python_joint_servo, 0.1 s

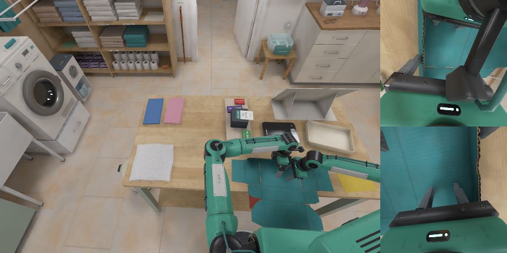R joints 79 48 -103 112 81 -60 -23, 509 -162 897, 1 26 -97, 100 -5 0, 50. L joints 81 7 -93 85 92 -88 -16, 522 -76 963, -19 1 -98, -98 6 19, 110. Torso joints 706. Base. Camera 53 326 1988, 58 8 -81, 7 -100 -5
right.servo_j([1.381, 0.834, -1.792, 1.951, 1.412, -1.041, -0.396])
right.gripper.move(0.050)
left.servo_j([1.421, 0.121, -1.630, 1.478, 1.610, -1.533, -0.271])
left.gripper.move(0.110)
torso.move(0.706)
base.move(0.000, 0.000, 0.000)

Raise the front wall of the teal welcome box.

right.servo_j([1.367, 0.829, -1.800, 1.936, 1.401, -1.029, -0.398])
left.servo_j([1.418, 0.128, -1.632, 1.503, 1.598, -1.521, -0.253])
